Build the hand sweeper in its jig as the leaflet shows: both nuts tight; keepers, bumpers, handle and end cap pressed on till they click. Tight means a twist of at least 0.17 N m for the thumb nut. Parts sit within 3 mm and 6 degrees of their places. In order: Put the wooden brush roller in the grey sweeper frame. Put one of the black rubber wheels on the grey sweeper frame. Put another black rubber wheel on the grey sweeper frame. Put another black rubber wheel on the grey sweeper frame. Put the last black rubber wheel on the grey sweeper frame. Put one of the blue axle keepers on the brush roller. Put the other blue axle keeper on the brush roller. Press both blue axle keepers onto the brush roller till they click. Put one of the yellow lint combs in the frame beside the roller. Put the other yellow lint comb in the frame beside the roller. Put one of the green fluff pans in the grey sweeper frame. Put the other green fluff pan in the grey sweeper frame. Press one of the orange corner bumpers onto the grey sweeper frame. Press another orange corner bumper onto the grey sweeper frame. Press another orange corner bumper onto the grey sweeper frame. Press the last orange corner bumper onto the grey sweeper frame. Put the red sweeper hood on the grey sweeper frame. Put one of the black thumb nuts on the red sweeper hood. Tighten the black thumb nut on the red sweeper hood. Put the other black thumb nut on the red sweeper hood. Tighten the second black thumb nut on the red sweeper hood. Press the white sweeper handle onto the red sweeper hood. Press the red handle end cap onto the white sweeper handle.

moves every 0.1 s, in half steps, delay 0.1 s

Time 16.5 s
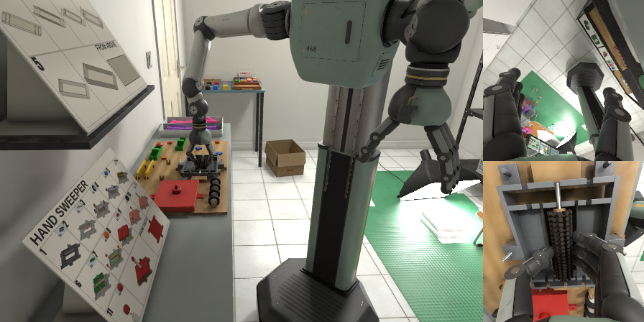C524 R457637554500600502600500505027t500477644i523521646m500521647r477521646e463508602 L573560378500600500428500569126t500576645i523426647m500426647r477426647e636451399

hold
R501500502497500500500
R500502503493500501500
R503502503
hold
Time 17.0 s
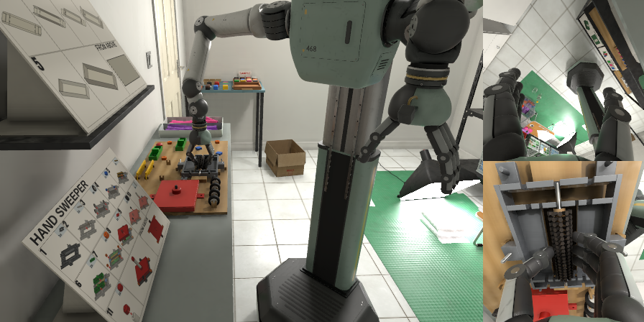C524 R457637554500600500600500505027t500477644i523521646m500521647r477521646e463508603 L573560378500600500428500569126t500576645i523426647m500426647r477426647e636451399

R503500500
hold
R501500502
hold
Rt500511497i500494499m500493498r500493498
Rt500504499i500498499m500498499r500498499
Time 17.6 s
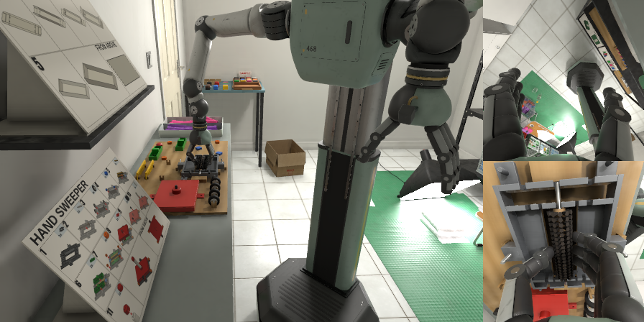C524 R457637554499600499600501505026t500477644i523521646m500521647r477521646e464508604 L573560378500600500428500569126t500576645i523426647m500426647r477426647e636451399

Rt500499500i500501500m500501500r500501500
hold
Rt500499500i500501500m500501500r500501500
Ri500501500m500501500r500501500
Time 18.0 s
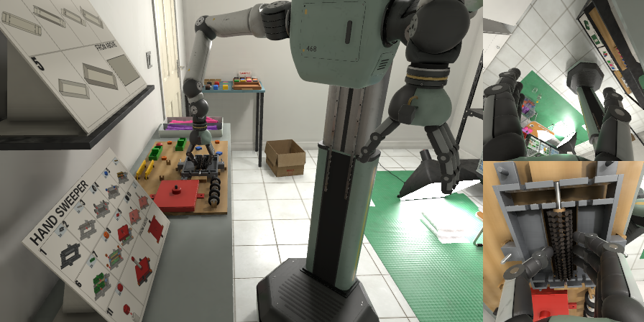C524 R457637554499600499600501505030t500475645i523522646m500522647r477522647e464508604 L573560378500600500428500569126t500576645i523426647m500426647r477426647e636451399

Rt500497500i500503500m500503500r500503500
Rt500496500i500504500m500504500r500504500
Ri500503500m500503500r500503500
Rt500498500i500503500m500503500r500503500
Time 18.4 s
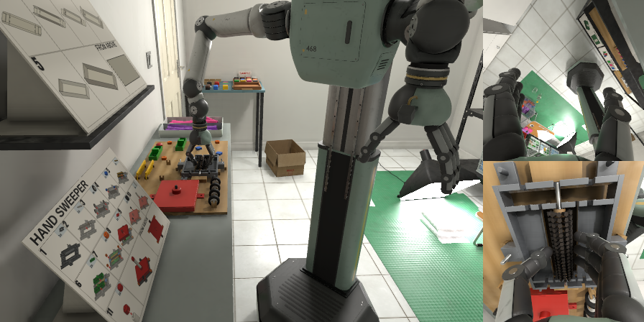C524 R457638554499600499600501505035t500472645i523525646m500524647r477525646e464508604 L573560378500600500428500569126t500576645i523426647m500426647r477426647e636451399

Rt500501500m500503500r500503500
R503498500t500501500m500503500
R503494500i500502500m500503500r500503500
R503478500r500501500
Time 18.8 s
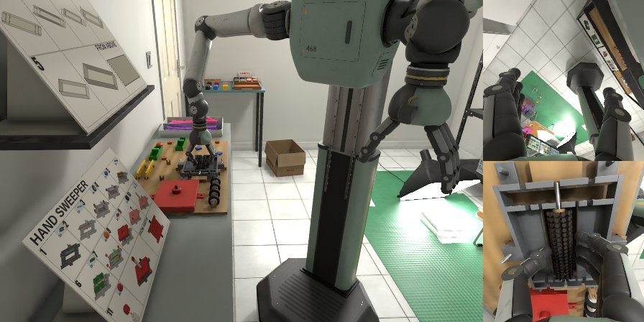C524 R457637554500600499600500505038t500472645i523527646m500527646r477527646e464508604 L573560378500600500428500569126t500576645i523426647m500426647r477426647e636451399

R502460499
R502456499t500499500m500499500
R501462502m500499500
R500476500
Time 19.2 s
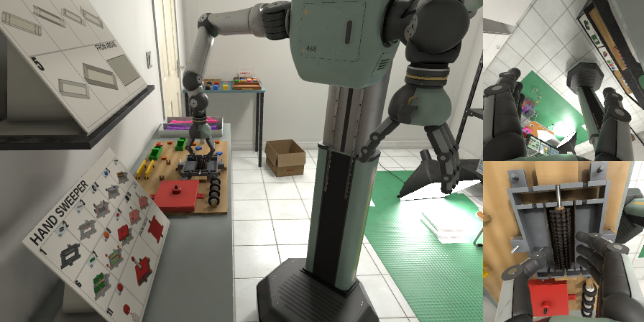C524 R457630554499600499600501505039t500472645i523528646m500528646r477528646e466506607 L573560378500600500428500569126t500576645i523426647m500426647r477426647e636451399

hold
hold
hold
hold
